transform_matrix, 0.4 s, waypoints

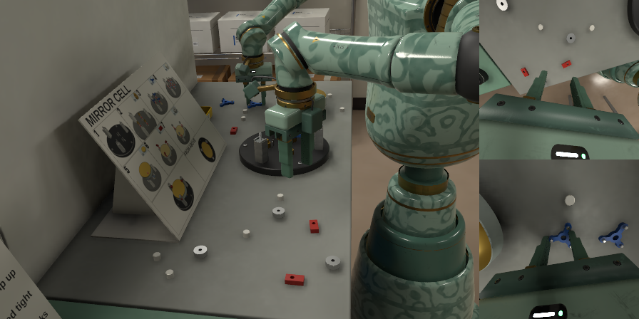R 411 -353 14, 0 0 -100, 99 -16 0, 37. L 383 326 156, 0 0 -100, -73 -68 0, 46. Base. Camera 492 1087 587, -1 -88 -48, -100 5 -8
right matrix: 0.164 0.986 -0.003 0.411 0.986 -0.164 -0.001 -0.353 -0.001 -0.003 -1.000 0.014; gripper: 0.037
left matrix: 0.680 -0.733 0.003 0.383 -0.733 -0.680 -0.001 0.326 0.002 -0.001 -1.000 0.156; gripper: 0.046
base: 0.000 0.000 0.000

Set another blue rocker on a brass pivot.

right matrix: 0.164 0.986 -0.003 0.411 0.986 -0.164 -0.001 -0.352 -0.002 -0.003 -1.000 0.028; gripper: 0.027
